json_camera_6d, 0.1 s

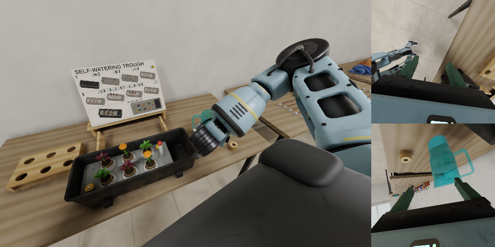R 127 31 585, 35 -10 93, -89 -33 30, 102. L -432 287 206, 0 75 66, -51 -57 65, 69. Base. Head -32 41. Camera 1414, 0 -75 -66
{"right": {"position": [0.127, 0.031, 0.585], "rotation": [-0.280, 0.938, 0.202, -0.893, -0.332, 0.304], "gripper": 0.102}, "left": {"position": [-0.432, 0.287, 0.206], "rotation": [-0.861, 0.333, -0.385, -0.509, -0.570, 0.646], "gripper": 0.069}, "base": [0.000, 0.000, 0.000], "head": [-0.551, 0.721]}

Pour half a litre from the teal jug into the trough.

{"right": {"position": [0.131, 0.030, 0.601], "rotation": [-0.188, 0.948, 0.258, -0.948, -0.244, 0.206], "gripper": 0.106}, "left": {"position": [-0.432, 0.287, 0.206], "rotation": [-0.861, 0.332, -0.385, -0.509, -0.570, 0.646], "gripper": 0.069}, "base": [0.000, 0.000, 0.000], "head": [-0.551, 0.721]}
